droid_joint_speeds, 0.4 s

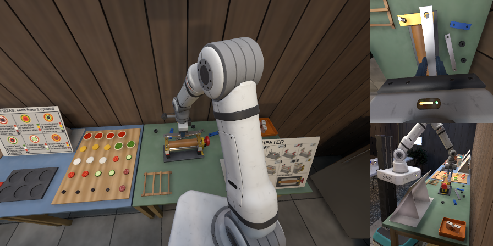R joints -35 32 114 0 35 106, 459 274 167, 0 0 -100, 95 32 0, 21. Torso joints 602. Base. Camera 0 166 810, 64 13 -76, 20 -98 0

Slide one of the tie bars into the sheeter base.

[0.00, 0.01, 0.00, 0.00, -0.01, 0.00, 1.00, 0.000, 0.000, 0.000, 0.000]
